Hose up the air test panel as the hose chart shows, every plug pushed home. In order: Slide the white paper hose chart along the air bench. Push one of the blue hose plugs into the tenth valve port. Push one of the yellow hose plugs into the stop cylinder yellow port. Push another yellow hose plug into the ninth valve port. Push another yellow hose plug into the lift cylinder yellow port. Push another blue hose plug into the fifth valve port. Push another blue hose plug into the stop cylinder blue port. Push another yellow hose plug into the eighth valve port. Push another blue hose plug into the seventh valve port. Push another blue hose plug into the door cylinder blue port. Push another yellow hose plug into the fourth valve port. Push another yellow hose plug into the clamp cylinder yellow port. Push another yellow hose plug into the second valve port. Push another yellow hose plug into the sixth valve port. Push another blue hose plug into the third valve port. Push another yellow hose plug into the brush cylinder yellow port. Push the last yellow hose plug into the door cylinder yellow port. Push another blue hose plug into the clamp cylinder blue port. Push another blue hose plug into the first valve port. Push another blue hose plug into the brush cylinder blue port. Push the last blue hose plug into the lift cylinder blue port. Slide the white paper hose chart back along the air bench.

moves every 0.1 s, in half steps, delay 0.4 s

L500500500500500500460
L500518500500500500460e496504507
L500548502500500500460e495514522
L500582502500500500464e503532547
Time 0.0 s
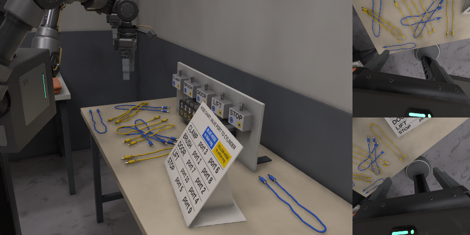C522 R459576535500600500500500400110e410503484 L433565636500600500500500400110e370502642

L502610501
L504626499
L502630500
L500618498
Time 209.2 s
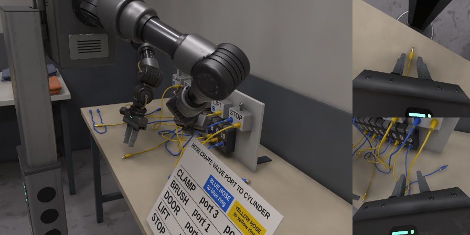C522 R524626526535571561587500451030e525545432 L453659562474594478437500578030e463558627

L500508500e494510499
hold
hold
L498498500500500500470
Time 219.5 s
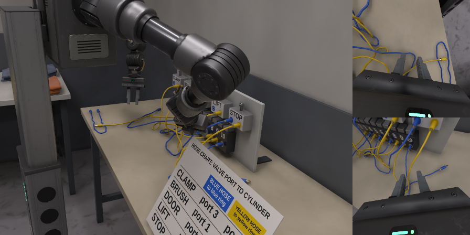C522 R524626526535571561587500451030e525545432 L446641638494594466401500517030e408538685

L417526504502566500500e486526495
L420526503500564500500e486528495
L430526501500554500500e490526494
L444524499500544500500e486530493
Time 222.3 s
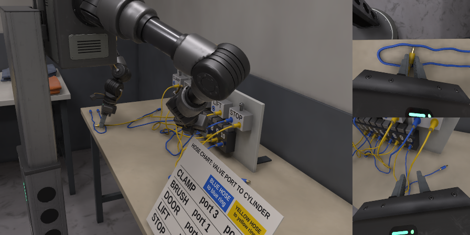C522 R524626526535571561587500451030e525545432 L407671640466594494481500598014e408559677

L522446490500482500500
L540436478500466500500
L555436464498450500500
L561442454498444500500e513472509
L559450448500444500500
L556456443500446500500
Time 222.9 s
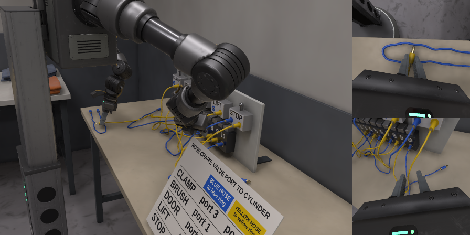C522 R524626527535571561587500451030e525545432 L409666639467594492474500597014e407555679

L551462440498448500500
L548464437498448500500
L548468435500450500500
L550468434500450500500
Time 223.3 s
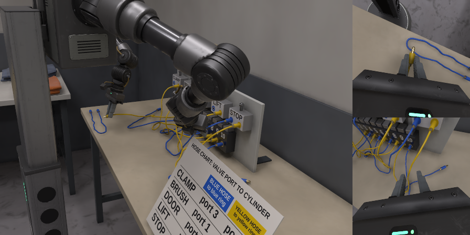C522 R524626526535571561587500451030e525545432 L421653629473594479439500579014e409550681

L550468436500450500500
L549468439500452500500e532504486
L546470443500452500500e534502486
L549470449500452500500e534504486
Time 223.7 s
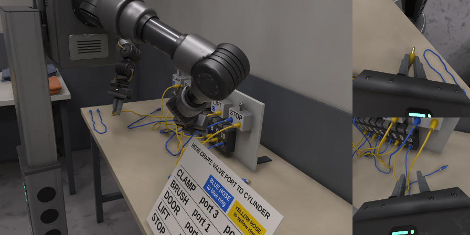C522 R524626526535571561587500451030e525545432 L432645616483594471413500550014e412550679

L550470453500452500500e537504483
L551470456500452500500e539502482
L552470462500452498500e540498480
L556470470500452498500
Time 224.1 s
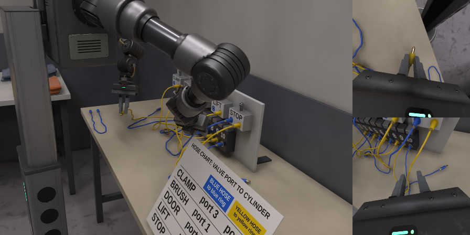C522 R524626526535571561587500451030e525545432 L443638602495594467401500514014e419552676

L562470476500452500500
L565472486500450500500
L568470493500448500500
L569468497500448500500
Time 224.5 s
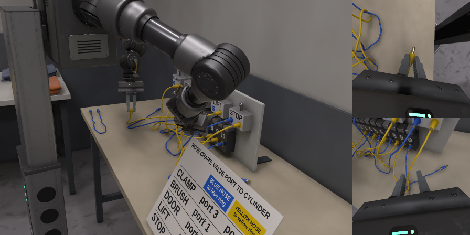C522 R524626526535571561587500451030e525545432 L454631593508594467402500478014e428552672

L573468503500446500500
L579470511500442500500
L585470518500440500500
L589474525500438500500e548462468
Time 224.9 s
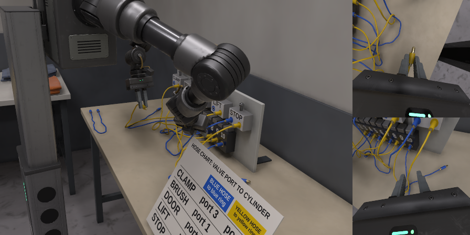C522 R524626526535571561587500451030e525545432 L468625589520594472418500443014e438549667

L590478529500436500500
L591486533500434500500
L589496534502434500500e549466455
L583510535502436500500e546472452
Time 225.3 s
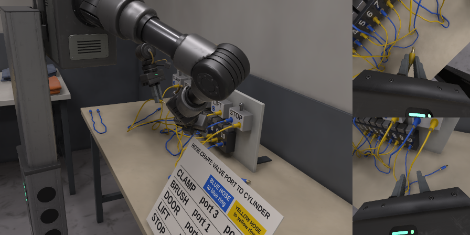C522 R524626526535571561587500451030e525545432 L486618591529594482449500414014e448543661

L578520534502438500500e537498450
L567532529500446498500e527518452
L550538521500458498500
L535536516500474500500
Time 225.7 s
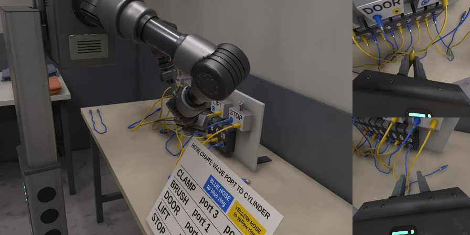C522 R524626526535571561587500451030e525545432 L506615598534594498496500400014e458536653

L521530511500486500500e503526481
L507516504e498520492
L500506500
hold
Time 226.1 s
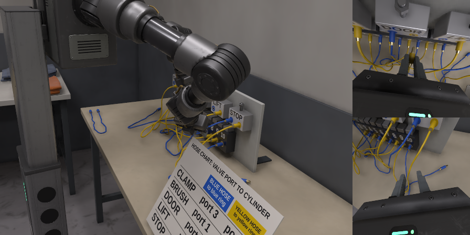C522 R524626526535571561587500451030e525545432 L521622604532594512536500407014e464538643

hold
L500500502502500500500
L505502503503500495500
L509502504504500491500
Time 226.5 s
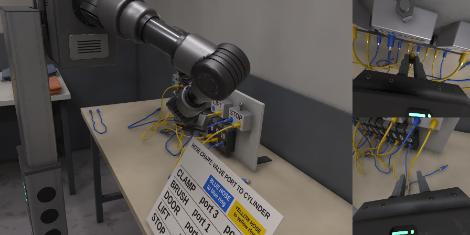C522 R524626526535571561587500451030e525545432 L524625606531594514542500409014e465541640

L509502504
L509502504
L511500503
L512500505
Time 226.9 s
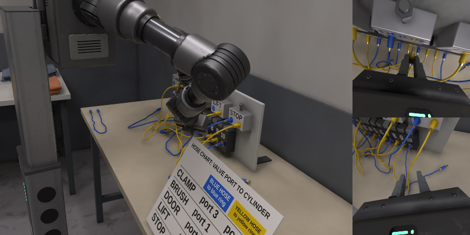C522 R524626526535571561587500451030e525545432 L525626606533593516542500409014e465542640

L512500505
L512498505
L514498507
L516502506
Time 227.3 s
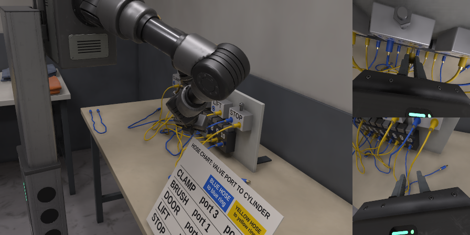C522 R524626526535571561587500451030e525545432 L527626607535592516542500409014e465542639

L516502506
L516502504
L516502506
L520502507
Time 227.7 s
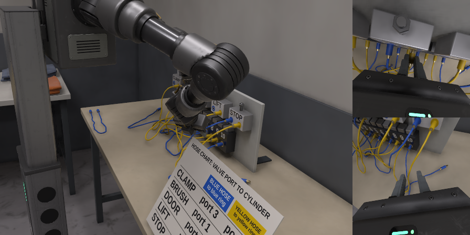C522 R524626526535571561587500451030e525545432 L529626608535592516542500409014e465542639

L521502509
L518500508
L518500508501500496500
hold
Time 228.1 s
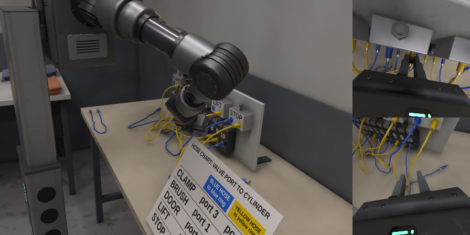C522 R523626526535571561587500451030e525545432 L530626608534593516542500409014e466541638

hold
L509500504
L502500500
L500500500
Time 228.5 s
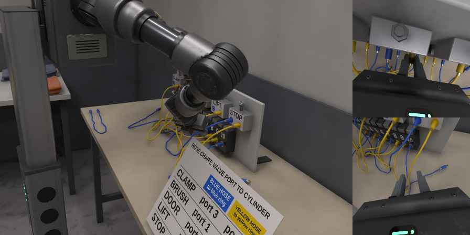C522 R523626526535571562587500451030e525545432 L530626609534593516542500409014e466541638

hold
hold
L502500500500500500516
hold
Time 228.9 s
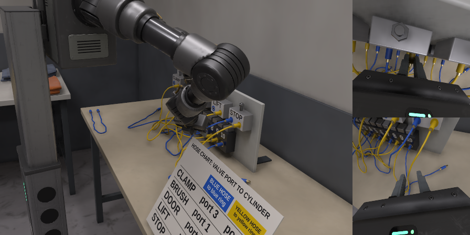C522 R524626526535571561587500451030e525545432 L530626609535592516542500409014e465542639

hold
hold
L494498499
L475484490499504502500
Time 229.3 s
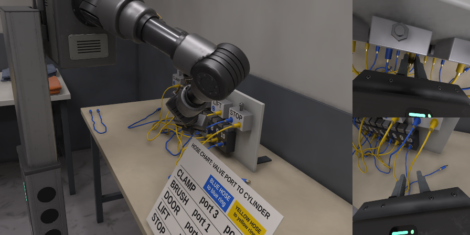C522 R524626526535571561587500451030e525545432 L531626608535592516542500409023e465542639

L452470481499512504500e494478524
L431460472499528504500
L417456463498546507500
L410466462499558506500
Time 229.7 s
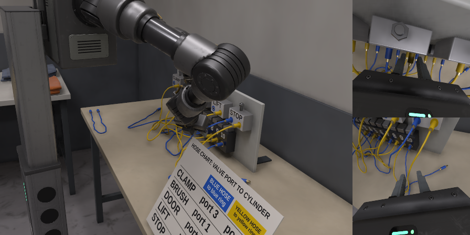C522 R524626526535571561587500451030e525545432 L530625608535592516542500409030e465542639

L411480466499560502500
L424494469499554502500
L440502474500546502500e478500528
L456504480500534502500
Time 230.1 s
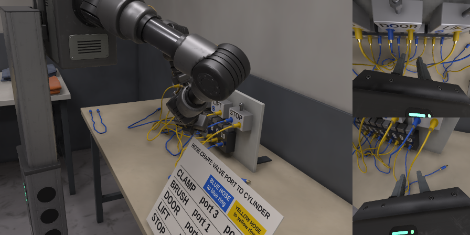C522 R524626526535571562587500451030e525545432 L514617601535594506517500401030e462537647

L469502485498522500500
L484502492498512500500
hold
hold
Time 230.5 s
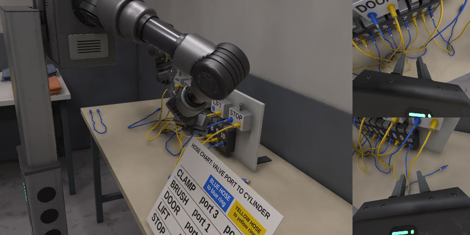C522 R524626527535571561587500451030e525545432 L499616595534594493479501402030e456537655

hold
B501500500
B510500500
B524500500
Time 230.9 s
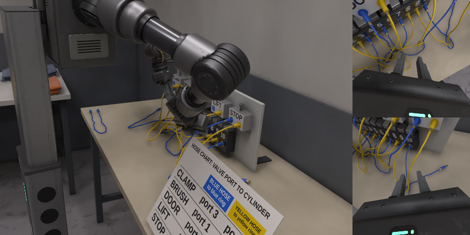C522 R524626526535571561587500451030e525545432 L496616594533594490471500404030e454537657

R505502505500500500500 B536500499
B539500499
B530500499
B515500499
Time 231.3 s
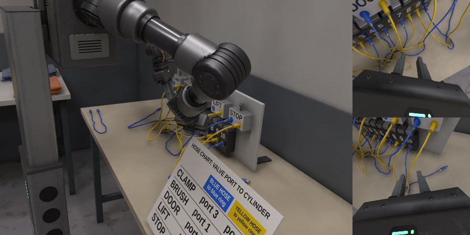C522 R526625527535571562587500451030e527545433 L497615595533594490472500404030e455537658

hold
hold
hold
R495498497
